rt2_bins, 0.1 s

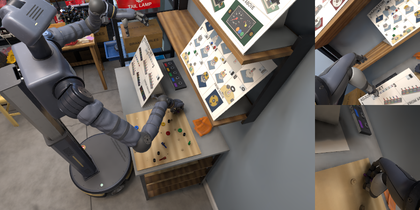R 586 -251 9, 6 -25 -97, 97 26 0, 0, tips 18 36 106, 19 54 108, 7 44 67, -10 40 59, -21 40 54. L 511 45 491, 38 -15 -91, -85 34 -41, 96, tips 15 12 123, 21 -106 124, 4 -106 125, -13 -107 122, -28 -104 102. Base. Camera 74 -769 1082, 33 48 -81, 82 -57 -1

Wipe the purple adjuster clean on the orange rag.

0 129 125 135 128 128 128 255 128 128 128 128 128 128 128 128 128 128 128 128 128 128 128 128 128 128 128 128 128 0 128 128 128 128 128 128 128 128 128 128 128 128 128 128 128 128 128 128
